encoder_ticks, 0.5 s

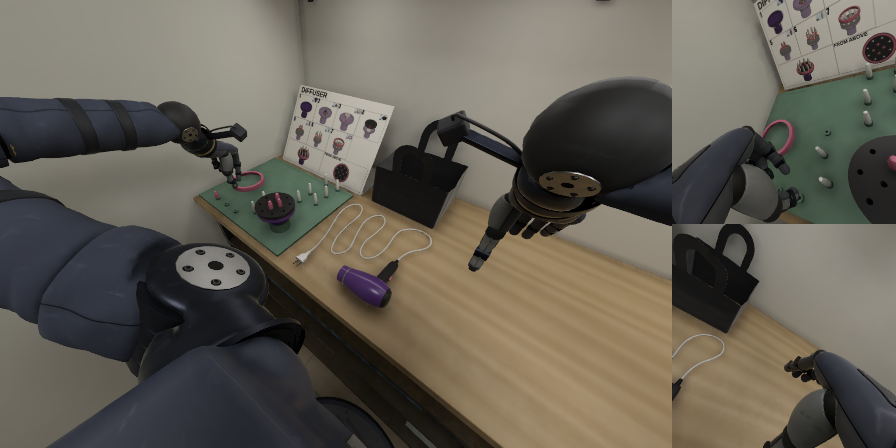R joints 113 7 -84 107 -102 98 -82, 435 76 235, 0 0 -100, 100 0 0, 96, tips 15 -12 123, 21 106 124, 4 106 125, -13 107 122, -28 104 102. L joints 56 136 -72 116 84 -44 44, 244 653 141, 1 0 -100, -65 -76 0, 8, tips 15 -31 124, 15 -63 125, 6 -43 74, -10 -40 66, -21 -39 59. Torso joints 581. Base. Head 49 44. Camera 104 62 496, 47 54 -70, 76 -65 0
3334,2129,1094,3263,887,3164,1116,96,15,-12,123,21,106,124,4,106,125,-13,107,122,-28,104,102,2688,3599,1233,3364,3002,1546,2548,8,15,-31,124,15,-63,125,6,-43,74,-10,-40,66,-21,-39,59,581,0,0,2048,2608,2553

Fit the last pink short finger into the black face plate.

3334,2129,1094,3263,887,3164,1116,96,15,-12,123,21,106,124,4,106,125,-13,107,122,-28,104,102,2750,3551,1165,3177,3149,1569,2243,8,15,-30,125,15,-62,125,6,-44,74,-10,-40,66,-21,-39,59,581,0,0,2048,2608,2553
